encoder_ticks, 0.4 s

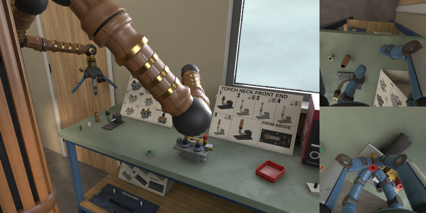R joints 44 39 -86 99 40 -100 122, 603 -109 118, -1 0 -100, 30 -96 -1, 16, tips 0 -17 178, 17 0 178, -2 19 178, -18 -1 178. L joints 101 70 -106 102 67 -79 -102, 451 655 168, 0 0 -100, 32 95 0, 50, tips 0 35 179, 146 0 157, 0 -35 179, -146 0 158. Torso joints 581. Base. Camera -91 -793 606, 57 74 -35, 79 -61 -1
2544,2495,1068,3178,2507,913,3439,16,0,-17,178,17,0,178,-2,19,178,-18,-1,178,3193,2843,844,3203,2809,1146,882,50,0,35,179,146,0,157,0,-35,179,-146,0,158,581,0,0,2048

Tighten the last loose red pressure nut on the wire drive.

2543,2490,1072,3180,2496,909,3445,19,0,-19,179,19,0,178,-1,20,178,-19,-1,178,3192,2843,844,3203,2809,1145,883,50,0,35,179,145,0,157,0,-36,179,-146,0,158,581,0,0,2048
